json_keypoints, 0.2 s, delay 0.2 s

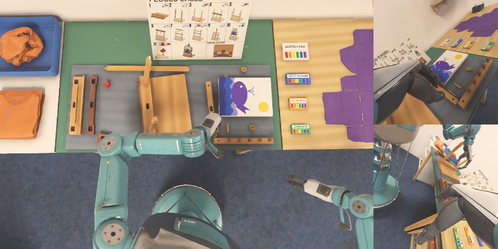R 410 -321 140, 0 0 -100, 16 99 0, 96, tips 15 -12 123, 21 106 124, 4 106 125. L 494 79 184, 0 -23 -97, -100 -1 1, 22, tips 15 -28 125, 24 -65 125, 6 -65 125. Base. Camera 306 129 1154, 16 6 -98, 37 -93 0
{"right": {"points": [410.5, -320.6, 259.7, 400.9, -378.0, 139.8, 419.1, -263.4, 139.6], "thumb": [15.1, -11.9, 123.1], "index": [21.2, 105.6, 124.2], "middle": [4.1, 106.2, 125.3]}, "left": {"points": [493.9, 107.0, 300.6, 472.4, 78.8, 184.0, 514.7, 79.4, 183.8], "thumb": [15.2, -27.9, 124.6], "index": [23.6, -65.3, 125.3], "middle": [6.1, -65.3, 125.2]}, "base": [0.0, 0.0, 0.000]}

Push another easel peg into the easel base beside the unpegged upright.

{"right": {"points": [410.4, -320.8, 259.6, 400.8, -378.0, 139.6, 419.1, -263.5, 139.6]}, "left": {"points": [493.5, 17.2, 229.7, 471.9, 14.5, 109.8, 514.3, 9.7, 109.9], "thumb": [15.1, -27.3, 124.4], "middle": [6.4, -65.9, 125.0]}}
